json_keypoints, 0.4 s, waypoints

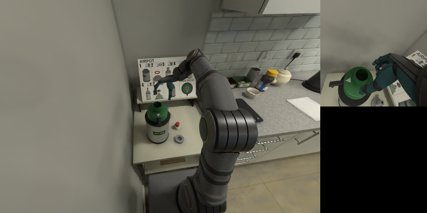R 447 81 1126, -28 23 -93, 62 79 0, 68, tips 12 -2 105, 18 79 106, 4 79 106. Base. Camera 20 148 1480, 70 -9 -71, -13 -99 0
{"arm": {"points": [480.9, 53.8, 1237.6, 420.0, 46.5, 1125.5, 474.5, 115.6, 1125.9], "thumb": [12.4, -1.6, 104.7], "index": [18.2, 79.4, 105.7], "middle": [3.6, 78.6, 105.7]}, "base": [0.0, 0.0, 0.000]}

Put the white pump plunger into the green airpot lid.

{"arm": {"points": [492.0, -70.3, 1101.6, 430.2, -36.5, 995.1, 509.6, -0.4, 996.2], "thumb": [12.5, -1.0, 104.7], "index": [18.1, 79.0, 105.7]}, "base": [0.0, 0.2, 0.000]}
